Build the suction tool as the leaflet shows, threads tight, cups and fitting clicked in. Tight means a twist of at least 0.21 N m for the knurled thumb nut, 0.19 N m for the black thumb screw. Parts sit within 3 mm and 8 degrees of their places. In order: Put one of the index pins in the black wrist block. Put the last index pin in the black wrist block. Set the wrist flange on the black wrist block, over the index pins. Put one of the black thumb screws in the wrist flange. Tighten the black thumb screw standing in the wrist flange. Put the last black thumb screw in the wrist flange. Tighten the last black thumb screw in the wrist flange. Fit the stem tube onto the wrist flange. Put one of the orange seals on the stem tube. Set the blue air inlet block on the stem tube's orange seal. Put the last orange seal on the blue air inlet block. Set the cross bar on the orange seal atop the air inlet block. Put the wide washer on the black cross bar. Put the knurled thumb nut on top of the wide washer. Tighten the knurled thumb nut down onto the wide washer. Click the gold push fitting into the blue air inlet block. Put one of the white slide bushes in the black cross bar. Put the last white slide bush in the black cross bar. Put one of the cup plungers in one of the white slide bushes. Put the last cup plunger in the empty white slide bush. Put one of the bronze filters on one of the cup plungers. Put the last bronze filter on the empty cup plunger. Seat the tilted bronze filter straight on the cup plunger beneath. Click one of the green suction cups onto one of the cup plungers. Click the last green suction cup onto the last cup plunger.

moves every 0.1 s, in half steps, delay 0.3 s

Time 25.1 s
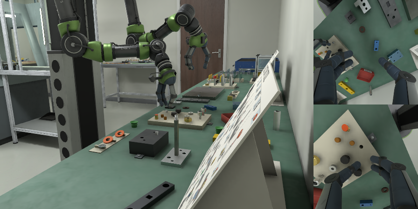C513 R510558523497600502441496581022t500480645i512519646m488519646e416492523 L548520550500600500590500544060t500539646i512462646m488462646e475492601

hold
hold
R498510501
R498520501
R497526499
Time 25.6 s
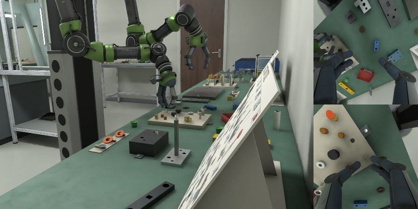C513 R511560528498600502440497580022t500480645i512519646m488519646e417492524 L548520550500600500590500544060t500539646i512462646m488462646e475492601

R497522499
R497514499502500499500
hold
R498502501
hold
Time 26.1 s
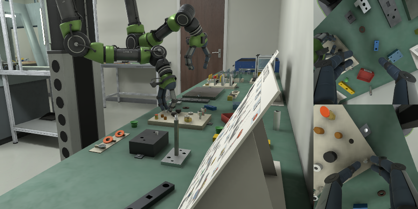C513 R511564528498600503440497580022t500480645i512519646m488519646e418492524 L548520550500600500590500544060t500539646i512462646m488462646e475492601

hold
Rt500505500i500495500m500495500
hold
Rt500505500i500495500
Rt500505500i500495500m500495500
Rt500505500i500495500m500495500
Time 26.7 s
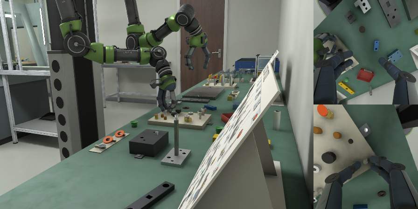C513 R511565528498600503440496580018t500482645i512517647m488517646e418492524 L548520550500600500590500544060t500539646i512462646m488462646e475492601

Rt500505500i500495500m500495500
Rt500505500i500495500m500495500
Rt500499500i500499500m500495500
R497496499t500499500m500495500
R497492499t500504499i500497499m500499500
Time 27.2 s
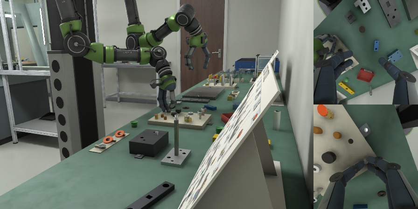C513 R511565528498600503440496580004t500489646i512510647m488510647e418492524 L548520550500600500590500544060t500539646i512462646m488462646e475492601

R497484499t500508497i500494498m500498498
R499476498t500511496i500492497m500496497
R499472498i500491496
R498470501t500507497i500490496
R498476501
